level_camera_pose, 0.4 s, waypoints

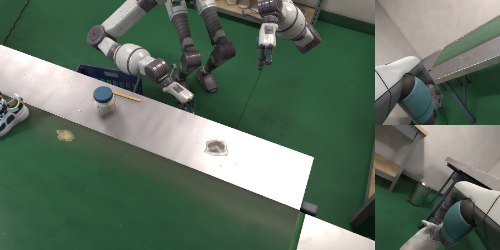R 61 1373 1096, 26 93 -26, 68 -37 -63, 0, tips 21 36 153, 27 56 152, 9 56 79. L 344 1088 1128, -1 92 -40, 2 40 92, 0, tips 30 -54 100, 26 -60 154, 8 -54 93. Camera 1997, 3 80 60, 100 -4 0
R515843524526593474568463437000t500500500i500500500m500500500 L586772532499592460502540592000t500500500i500500500m500500500

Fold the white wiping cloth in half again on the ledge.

R515833524526593474568463437000t501511497i501495498 L586762532498592461502539592000t500499500i500501500
